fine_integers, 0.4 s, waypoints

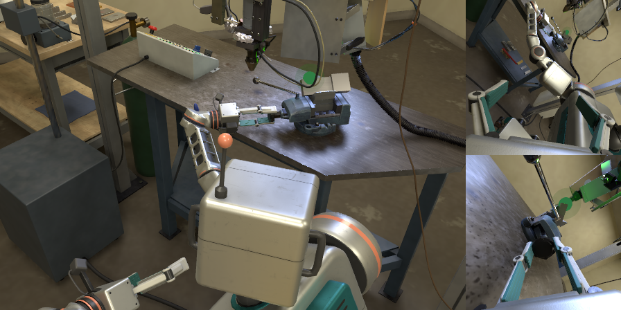R 627 -658 58, -64 -77 -2, -25 19 95, 45. L 406 57 109, 7 -93 -36, -71 -29 63, 144. Camera -75 417 889, 49 -61 -62, -77 -63 1
62684,-65768,5776,13965,-7688,-2976,4525,40650,5715,10852,18436,-7273,5914,14400

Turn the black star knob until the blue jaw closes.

62646,-65839,5814,12136,-10152,4,3550,40636,5778,10900,18437,-7274,5913,14400
